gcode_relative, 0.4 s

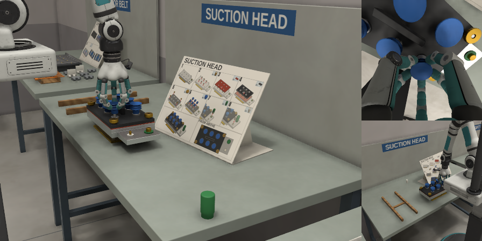R 368 -40 132, 0 1 -100, -42 -91 -1, 34, tips 0 -26 147, 25 -9 147, 15 20 146, -15 19 146, -25 -9 146. Base. Camera -186 -1327 526, 51 80 -31, 84 -54 0

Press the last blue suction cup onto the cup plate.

G91 G1 X-0.6 Y0.6 Z-6.7 A0.0 B0.2 C-16.0 S20.0
